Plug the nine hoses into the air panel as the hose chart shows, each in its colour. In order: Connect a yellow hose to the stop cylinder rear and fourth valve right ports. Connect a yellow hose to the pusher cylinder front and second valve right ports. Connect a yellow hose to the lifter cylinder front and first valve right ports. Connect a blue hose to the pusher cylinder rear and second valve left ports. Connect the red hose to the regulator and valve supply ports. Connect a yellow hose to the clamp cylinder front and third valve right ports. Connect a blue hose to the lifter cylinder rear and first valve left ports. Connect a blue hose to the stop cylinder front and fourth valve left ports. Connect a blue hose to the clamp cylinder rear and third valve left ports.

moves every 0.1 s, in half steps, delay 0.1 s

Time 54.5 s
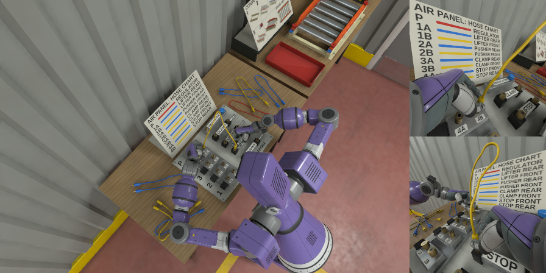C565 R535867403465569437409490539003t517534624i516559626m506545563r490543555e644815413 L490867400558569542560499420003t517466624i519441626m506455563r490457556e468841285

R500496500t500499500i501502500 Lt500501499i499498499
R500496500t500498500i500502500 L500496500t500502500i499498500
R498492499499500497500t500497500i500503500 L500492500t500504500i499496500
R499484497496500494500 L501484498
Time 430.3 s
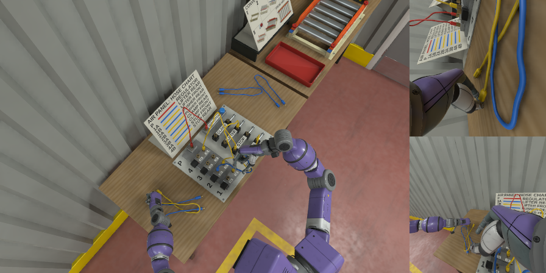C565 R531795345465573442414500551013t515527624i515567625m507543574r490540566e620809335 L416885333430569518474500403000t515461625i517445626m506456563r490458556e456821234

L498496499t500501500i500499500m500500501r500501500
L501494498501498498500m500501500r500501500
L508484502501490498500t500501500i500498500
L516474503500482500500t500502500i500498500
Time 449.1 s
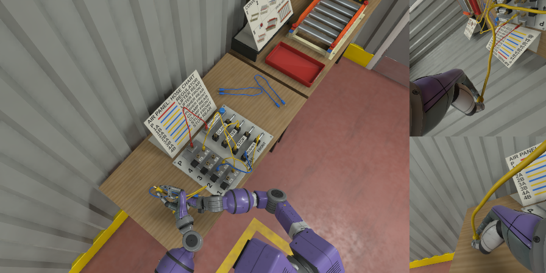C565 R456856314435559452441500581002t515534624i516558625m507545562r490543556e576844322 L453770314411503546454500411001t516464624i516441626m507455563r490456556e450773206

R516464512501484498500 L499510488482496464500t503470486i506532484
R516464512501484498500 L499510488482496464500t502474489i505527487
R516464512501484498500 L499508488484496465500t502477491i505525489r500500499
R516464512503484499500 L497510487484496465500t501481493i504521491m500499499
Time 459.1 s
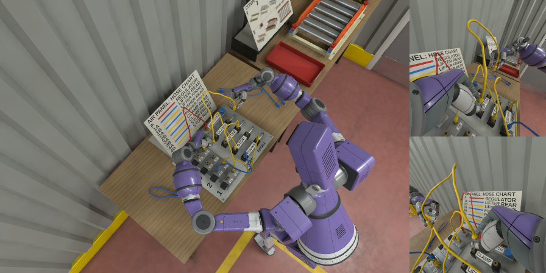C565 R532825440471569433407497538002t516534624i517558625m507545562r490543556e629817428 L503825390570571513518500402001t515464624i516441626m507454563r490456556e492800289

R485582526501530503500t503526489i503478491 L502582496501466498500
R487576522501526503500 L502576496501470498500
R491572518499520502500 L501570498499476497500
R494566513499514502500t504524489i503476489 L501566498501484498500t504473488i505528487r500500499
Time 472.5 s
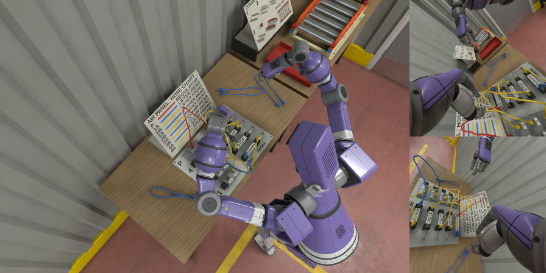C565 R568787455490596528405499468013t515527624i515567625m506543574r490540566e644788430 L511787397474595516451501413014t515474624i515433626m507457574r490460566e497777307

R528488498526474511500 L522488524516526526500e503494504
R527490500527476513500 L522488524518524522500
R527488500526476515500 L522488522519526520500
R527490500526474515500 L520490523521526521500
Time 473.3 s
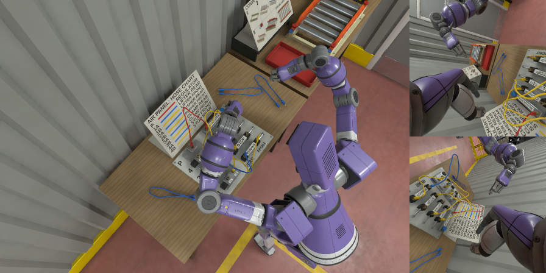C565 R578781455458575551423499437013t515527624i515567625m506543574r490540566e661796430 L519781408458575552423501437014t515474624i515433626m507457574r490460566e497778309

R511496501510490507500 L507496508509510509500
L503498504504506504500
R500500500500498500500 L499500502502502501500
hold
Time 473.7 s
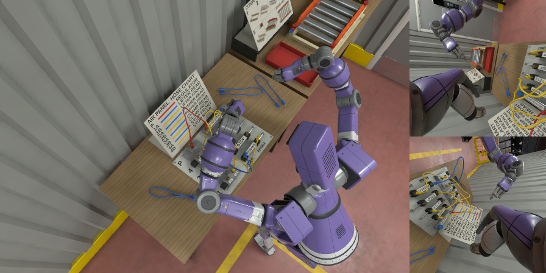C565 R580780455451569553427500432013t515527624i515567625m506543574r490540566e664798429 L520780410458569559418500442014t515474624i515433626m507457574r490460566e496780309

hold
L500502500
R499512502e489520504 L500514500e497534516
R499532502e475552510 L499532502498500499500e493576537
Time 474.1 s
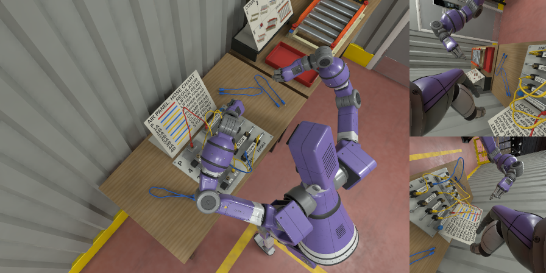C565 R580780455451570552427500432013t515527624i515567625m506543574r490540566e664798429 L520780410458569559418500442014t515474624i515433626m507457574r490460566e496780309

R496552503e465576512 L498550504e494604548
R499550502e469572509 L498550504e497598543
R500544500e479560507 L500544500e497580532
R501540498e479556507 L501540498e501572530
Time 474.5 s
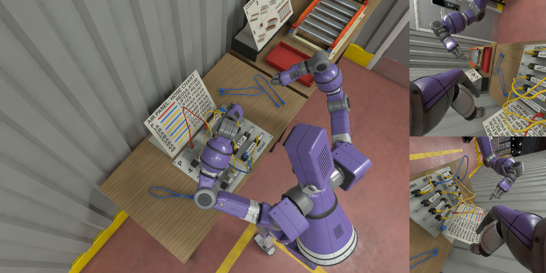C565 R579791456451570552427500431013t515527624i515567625m506543574r490540566e659811431 L520791411459570558418500442014t515474624i515433626m507457574r490460566e495798318

R502530496e476548508 L502530496e504566533
R503516499e477534506 L501516498e506550532
Re485514504 Le505526521
L503498499502500501500
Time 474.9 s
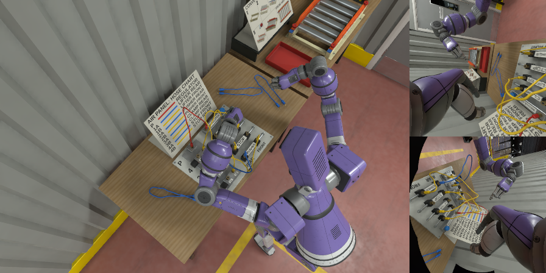C565 R580796455451570552427500431013t515527624i515567625m506543574r490540566e654821433 L520796410459570558418500442014t515474624i515433626m507457574r490460566e496812324

hold
R498502499500500500500
hold
hold
L500500500 B500498502
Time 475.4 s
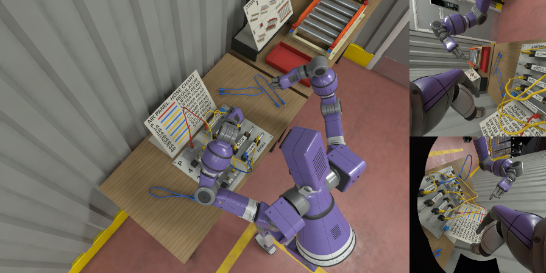C565 R579795455451570552427500432013t515527624i515567625m506543574r490540566e653821433 L520796410459569559418500442014t515474624i515433626m507457574r490460566e496813325

B500495504
B500493506
B500491507
B500489509
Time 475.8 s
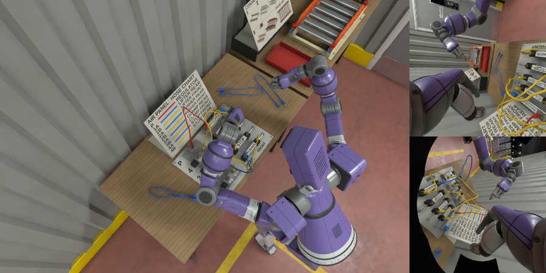C565 R579795456450570552428500431013t515527624i515567625m506543574r490540566e653821434 L521796410458569558419500441014t515474624i515433626m507457574r490460566e497813325

B500486511
B500484513
B500482514
B500480516
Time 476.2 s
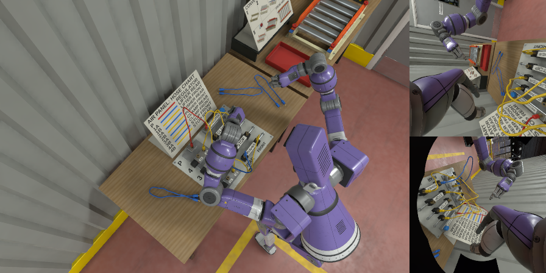C565 R579795458448570550430500428013t515527624i515567625m506543574r490540566e654821439 L522796410456569557421500439014t515474624i515433626m507457574r490460566e501813324

B501478518
B501476519
B501474520
B500472522
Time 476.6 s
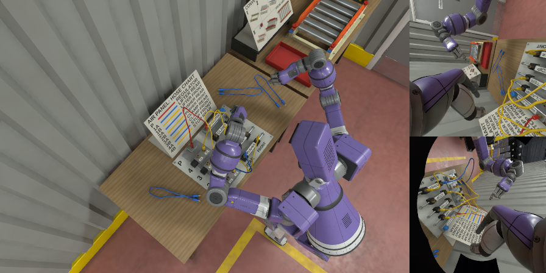C565 R579796462446570547434500425013t515527624i515567625m506543574r490540566e654821446 L524796411453569555424500435014t515474624i515433626m507457574r490460566e507813324

B500470524
B501469525
B501468526
B501467527
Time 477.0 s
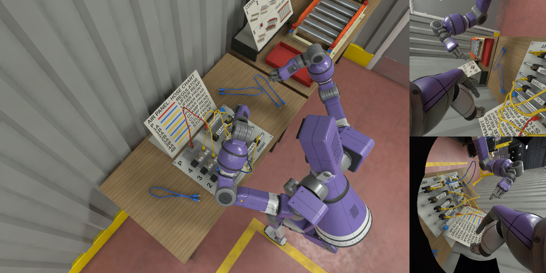C565 R578795467443570543440500420013t515527624i515567625m506543574r490540566e655821456 L527795412449569551429500429014t515474624i515433626m507457574r490460566e516813324

B501465528
B501463530
B501462531
B501462530
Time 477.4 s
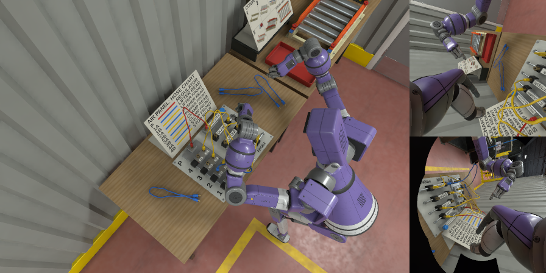C565 R576795472439570538447500415013t515527624i515567625m506543574r490540566e654821468 L530796414445569547436500424014t515474624i515433626m507457574r490460566e527813325

B501461531
B501460532
B501459533
B501458533
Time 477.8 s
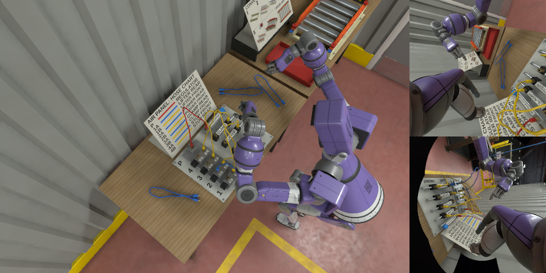C565 R574795478436570532455500411013t515527624i515567625m506543574r490540566e652821481 L534796415441569541443500418014t515474624i515433626m507457574r490460566e538813327

B501458533
B501459534
B502458534
B502458534
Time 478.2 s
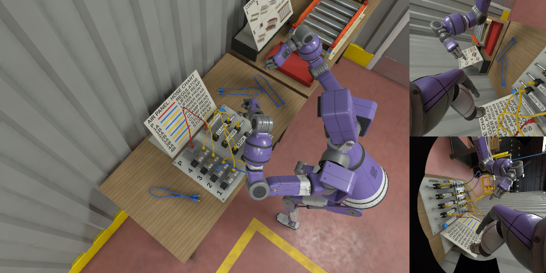C565 R571795484433570526464500407013t515527624i515567625m506543574r490540566e648821494 L537796418437569535451500413014t515474624i515433626m507457574r490460566e551813330

B501458534
B501458533
B501459532
B501459533
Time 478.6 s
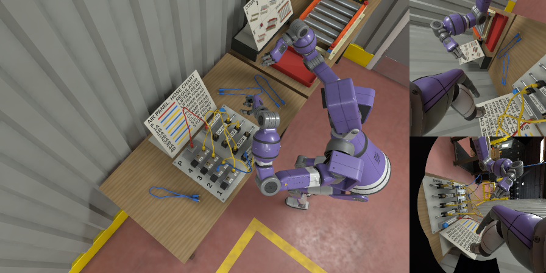C565 R568795490431570519473500404013t515527624i515567625m506543574r490540566e643821508 L541796421434569529460500408014t515474624i515433626m507457574r490460566e562813335

B501461532
B501461531
B501463530
B501463530
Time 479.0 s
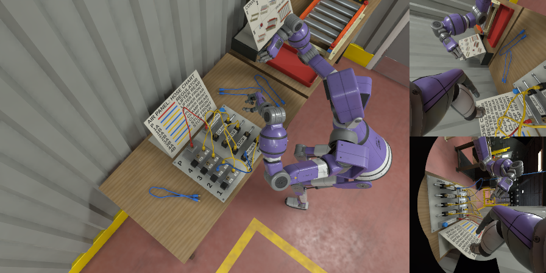C565 R564795495429570513482500402013t515527624i515567625m506543574r490540566e638821520 L543796424432569523469500405014t515474624i515433626m507457574r490460566e573813340

B501465528
B501466527
B501467526
B501469525
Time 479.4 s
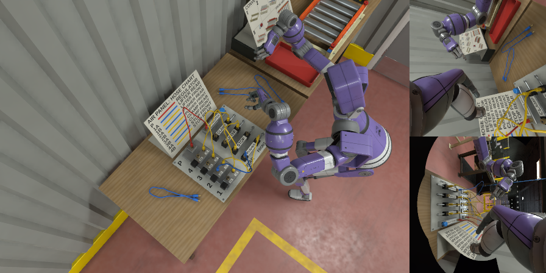C565 R560795500429570507491500400013t515527624i515567625m506543574r490540566e631821531 L546796427430569517477500403014t515474624i515433626m507457574r490460566e583813346

B501470524
B500472523
B500473522
B500475520
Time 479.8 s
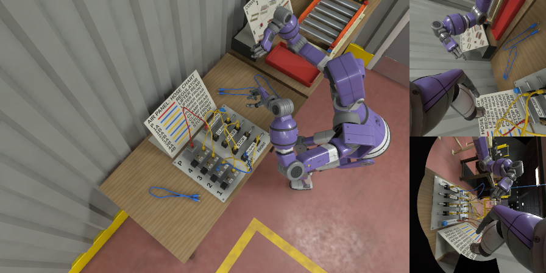C565 R557796503428570502498500400013t515527624i515567625m506543574r490540566e625821539 L547796429429569512484500401014t515474624i515433626m507457574r490460566e590813351

B501477518
B501480516
B500482515
B500483514
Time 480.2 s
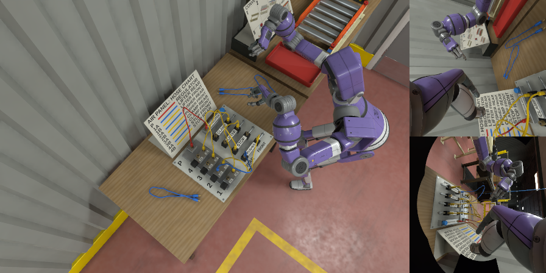C565 R554796506428570498503500400013t515527624i515567625m506543574r490540566e620821545 L548796431428569508489500401014t515474624i515433626m507457574r490460566e595813356

B500485512
B500487510
B500490507
B500492506
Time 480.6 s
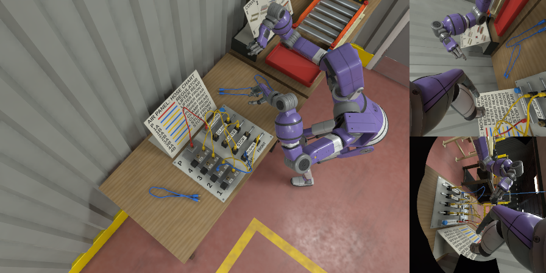C565 R552796507428570496506500400013t515527624i515567625m506543574r490540566e617821549 L549796433428569506492500400014t515474624i515433626m507457574r490460566e599813359

B500495504
B500497503
hold
hold
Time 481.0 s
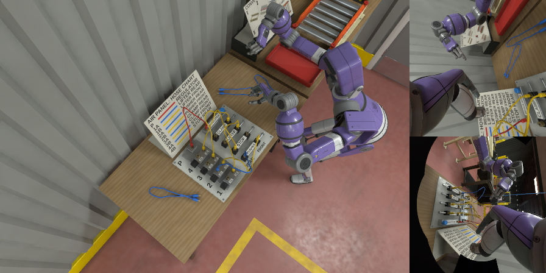C565 R552796507428570495507500400013t515527624i515567625m506543574r490540566e616821550 L549796433428569505493500400014t515474624i515433626m507457574r490460566e600813360

hold
Le496506507
Le484526528
Le474544552
Le472548562
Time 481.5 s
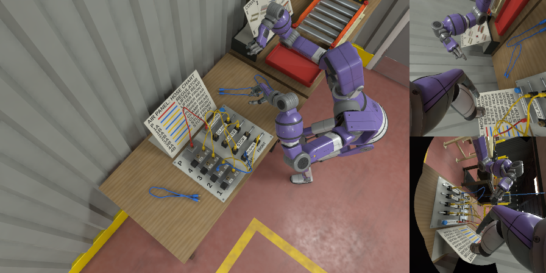C565 R552796507428570495507500400013t515527624i515567625m506543574r490540566e616821550 L549796433428569505493500400014t515474624i515433626m507457574r490460566e599815362

Le475542568
Le478538572
Le482534578
Le484530581
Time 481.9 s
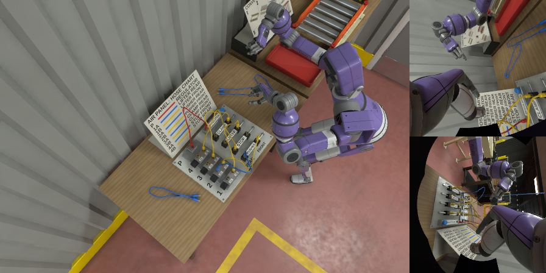C565 R552795507428570495507500400013t515527624i515567625m506543574r490540566e616821550 L549796433428569506493501400014t515474624i515433626m507457574r490460566e594825376

Le488522583
Le493512564
hold
hold
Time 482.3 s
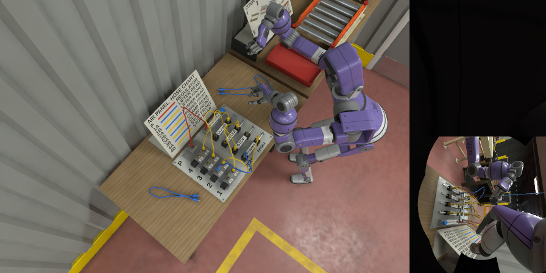C565 R552795507428570495507500400013t515527624i515567625m506543574r490540566e616821550 L549796433428570506493501400014t515474624i515433626m507457574r490460566e591830392

hold
R496512500 L496510509e502504487
R487526500 L489522517e504512478
R477544502 L480542528e508520470
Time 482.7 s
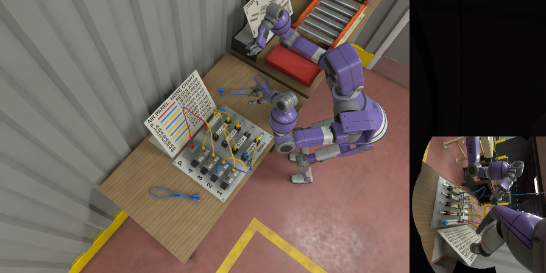C565 R551797507428570495507500400013t515527624i515567625m506543574r490540566e616822550 L549797434428569505493500400014t515474624i515433626m507457574r490460566e591830391

R468562502 L473556540e511526470
R461576503 L466570550e512534481
R456584503 L463578557500502500500e511538496
R455586500 L462582559e509534500
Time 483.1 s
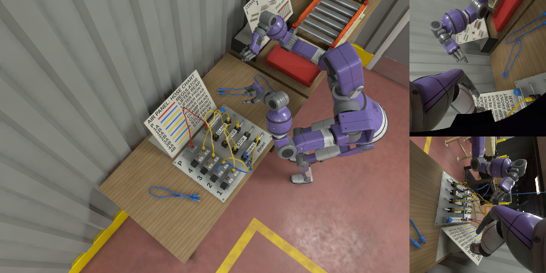C565 R544811508428570495507500400013t515527624i515567625m506543574r490540566e617829551 L543809443428570505494500400014t515474624i515433626m507457574r490460566e593835386

R455588500500502500500 L462582559e510534507
R455586500 L463578557e510534516
R456584503 L463578557e507524512
R456586503 L462580559e503512504
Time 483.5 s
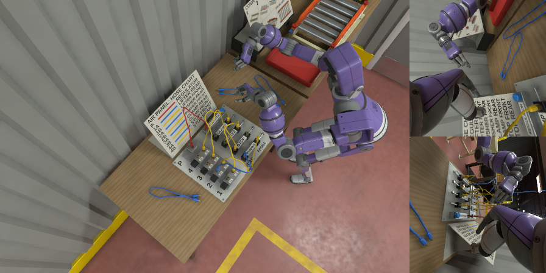C565 R534829508429570495507500400013t515527624i515567625m506543574r490540566e618838549 L535826455429570505493500400014t515474624i515433626m507457574r490460566e595842388

R457588501 L460582558e500506504
R458586499 L464578556e500502509
R462586501 L468576551e502508519
R468590502 L472576542
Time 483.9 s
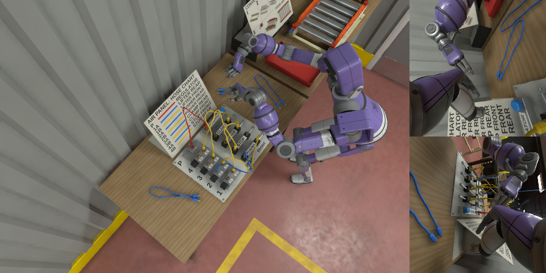C565 R525847508429570495507500400013t515527624i515567625m506543574r490540566e618845545 L527843467429570505493500400014t515474624i515433626m507457574r490460566e595844390

R477594502 L479576530
R488590501 L488568519
R496584500 L495558506
R500564500 L499542502
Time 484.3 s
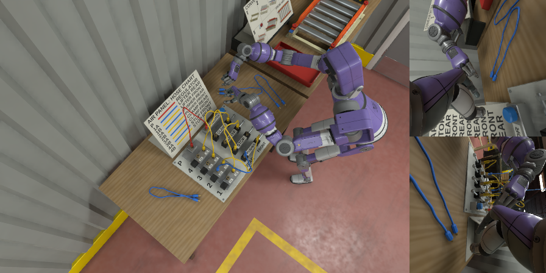C565 R521867508429570495507500400013t515527624i515567625m506543574r490540566e619852542 L523858473428570505493500400014t515474624i515433626m507457574r490460566e597848394

R500540500 L500528500
R500518500 L500514500
hold
hold
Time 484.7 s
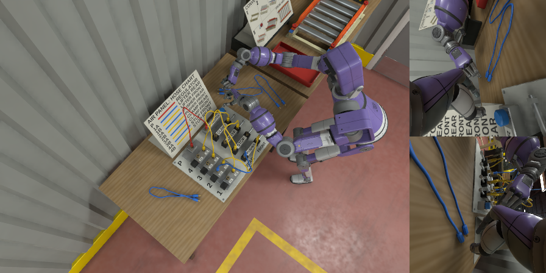C565 R521874509428570495506500400013t515527624i515567625m506543574r490540566e621856540 L523863473428569505493500400014t515474624i515433626m507457574r490460566e599852394

hold
hold
R500500500
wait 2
R494506499500502500500t500504500i500496500
R487514500
R477522497502502501500
R471528499
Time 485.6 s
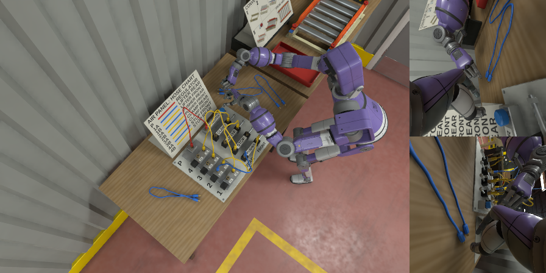C565 R519876508428570496506500400009t515529624i515565625m506543574r490540566e620856539 L523863473428569505493500400014t515474624i515433626m507457574r490460566e599852394

R476530499t501510497i502490497m500500498r500500498
R484530501499502502500t500501500i500499500m500501500r500500499
R493526501t501509498i501491498m500500499r500500499
R500522500t499496502i499504502m500500501r500500501
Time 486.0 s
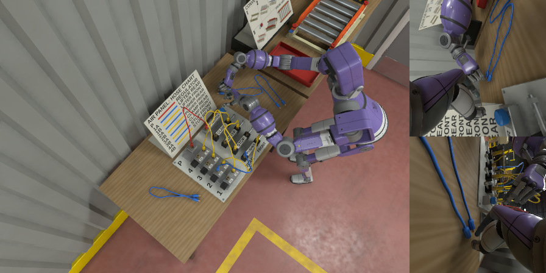C565 R514882508428569497505500400000t516536623i516558624m507543573r490540565e617856535 L523863473428570505493500400014t515474624i515433626m507457574r490460566e599852394

R500516500t500504499i500496499r499500500
R500510500t499495501i499505501r500500501
hold
Rt500496501i499506502
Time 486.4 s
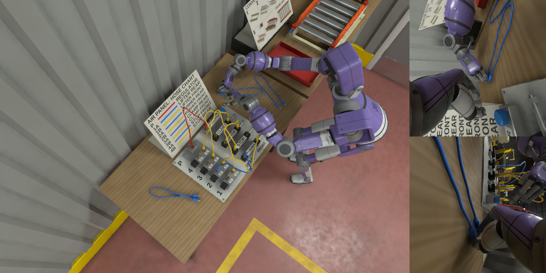C565 R514885508428569497504500400000t515536623i516557624m507543574r490540566e618858534 L523863473428569505493500400014t515474624i515433626m507457574r490460566e599852394

hold
Ri499504502
Ri499504501
hold
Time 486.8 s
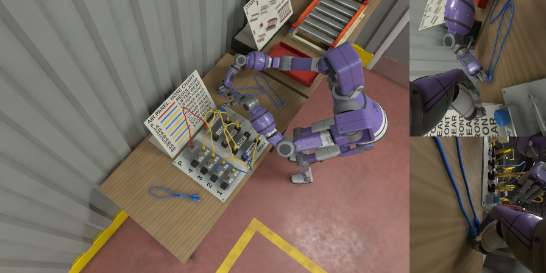C565 R514885509428569497504500400005t515532624i515561626m507543574r490540566e618858535 L523863473428569505493500400014t515474624i515433626m507457574r490460566e599852394

hold
R500502500i500500499
hold
hold
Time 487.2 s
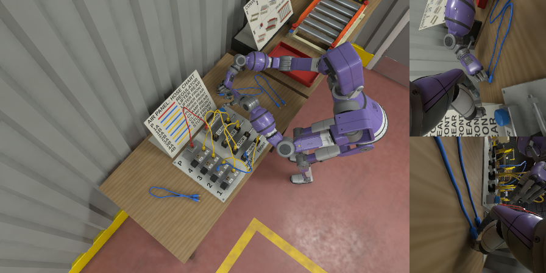C565 R514885508428569497504500400006t515532624i515563626m507543574r490540566e618858534 L523863473428570505493500400014t515474624i515433626m507457574r490460566e599852394

R500500500501500498500t500502500i500497500
Rt500504500i500496500
hold
Rt500504500i501494500
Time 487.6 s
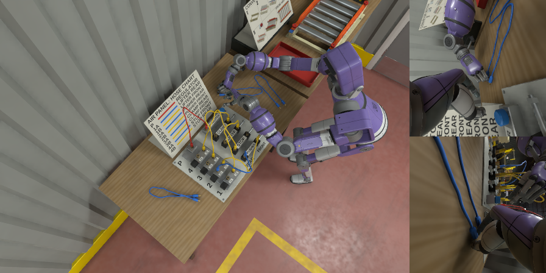C565 R514885508428570497504500400003t515534624i515561626m507543574r490540566e617857534 L523863473428569505493500400014t515474624i515433626m507457574r490460566e599852394

Rt500504500
Rt500504500i501494500
R498500504t500502500i501493499
R495498506t500503499i501494498
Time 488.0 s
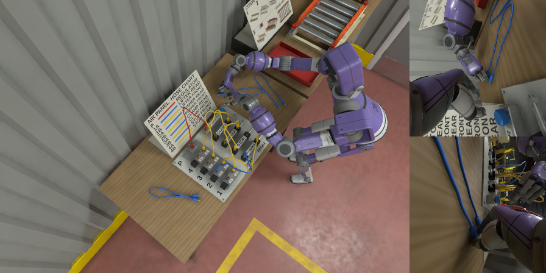C565 R514885508428569497504500400000t515537624i516557626m507543574r490540566e617857534 L523863473428569505493500400014t515474624i515433626m507457574r490460566e599852394

R489498513t501508497i502490496m500500498r500500498
R485500517t501511496i501490496m500500497r500500497
R483500521t501507498i501495498m500500497
R483500521m500500497r500500497
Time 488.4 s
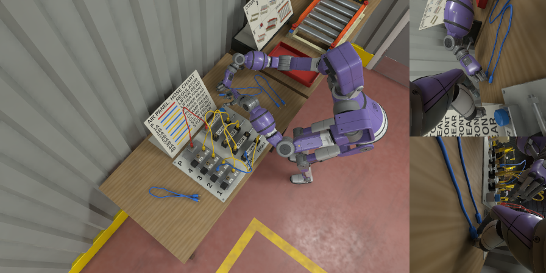C565 R513885511428570497504500400000t515538624i516555625m507544572r490540565e616856534 L523863473428570505493500400014t515474624i515433626m507457574r490460566e599852394

R484498519m500500497r500500497
R488500516t500505498i501494498m500500497
R493500510500500500500m500500497r500500497
hold
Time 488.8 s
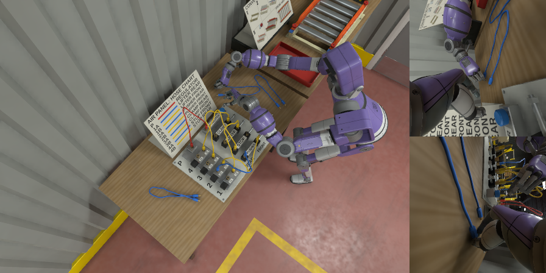C565 R509885515428570497504500400000t515538624i516556626m507544569r490541561e612852532 L523863473428569505493500400014t515474624i515433626m507457574r490460566e599852394

Rm500501498r500501498
hold
Rt500504499i500495499m500500499
R500498500t500501500i500498500m500499500
